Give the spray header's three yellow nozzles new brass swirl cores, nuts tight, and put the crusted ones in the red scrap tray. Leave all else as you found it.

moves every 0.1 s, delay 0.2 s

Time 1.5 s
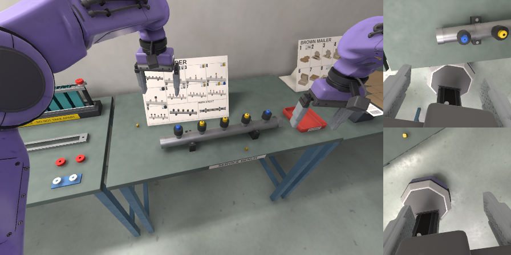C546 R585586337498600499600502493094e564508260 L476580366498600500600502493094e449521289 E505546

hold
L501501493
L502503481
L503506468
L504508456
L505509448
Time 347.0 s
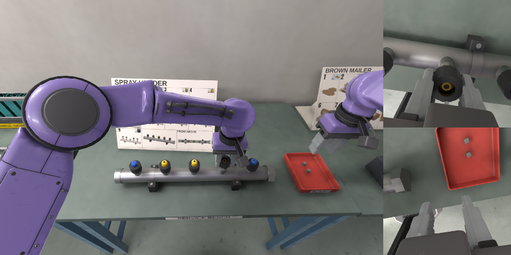C545 R599607331498600498600502501040e630558254 L528623330498600500600502500036e458539296 E500546

L499475500
R499500500 L496477500
R494500499 L487480499e485489497
R488500499 L474485498
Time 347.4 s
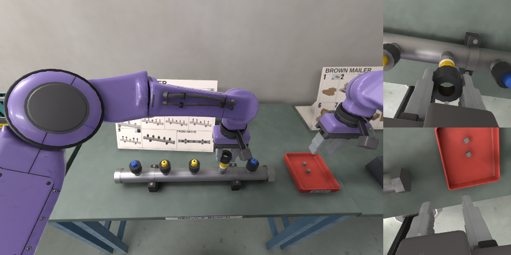C545 R599607331498600498600502501040e630558254 L528617330498600500600502500036e457536294 E500546

R479500499 L460490496
R471500500 L450495495
R463501500 L442497494e449484494
R457501500 L437498493
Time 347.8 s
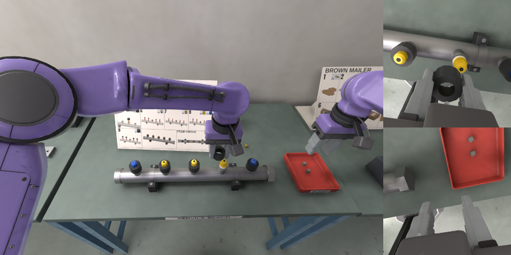C545 R594607331499600498600501500040e629557256 L518613330498600500600502500036e448531293 E500546

R452501500 L431499493
R447501500 L428500492e438491484
R443501500 L426500491
R439501500e477480528 L425500491
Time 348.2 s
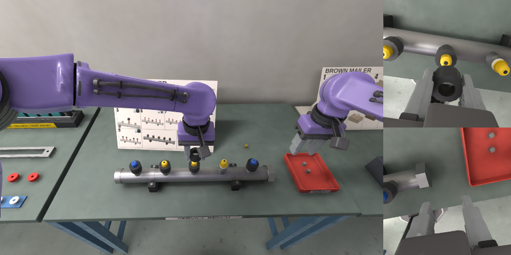C545 R580608331499600498600501500040e625551262 L498613328498600500600502500036e430527289 E500546

R438501500 L426500492
R437502500 L429499493e442505474
R437502501 L433499493
R437502501e464481532 L437498494
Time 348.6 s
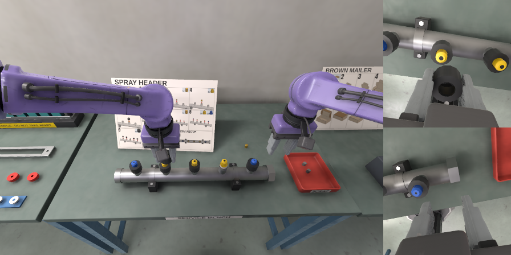C545 R562608331499600498600501500040e618543271 L475612325498600500600502500036e411526282 E500546

R438502501 L443499494
R441502500 L451500495
R445504500e464490526 L460500496e471511480
R450507500 L470500497
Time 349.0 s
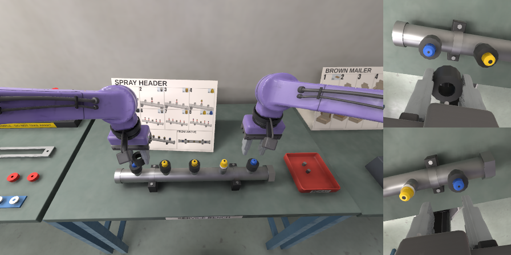C545 R543609331499600498600501500040e606538280 L457612323498600500600502500036e397529273 E500546

R462515500 L481500498
R474521500 L490500499
R487524500
R494522500e497509508
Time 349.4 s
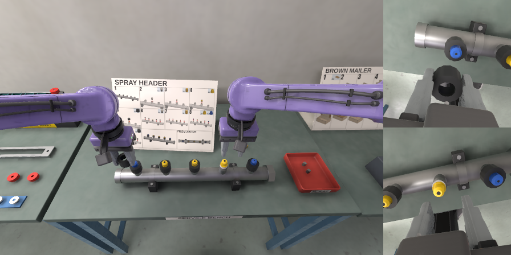C545 R529614331499600498600501500040e597536287 L450612322498600500600502500036e392531269 E500546

R498515499
hold
hold
hold
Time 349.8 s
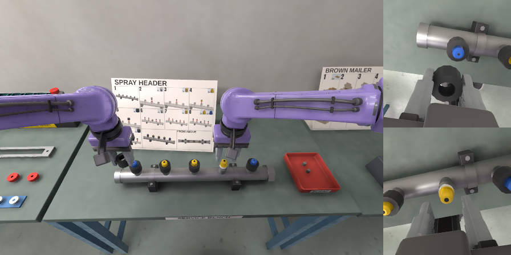C545 R528618331499600498600501501040e595538289 L449612322498600500600502500036e391531269 E500546

hold
R500505501
R500509501
R500514501
R501517501
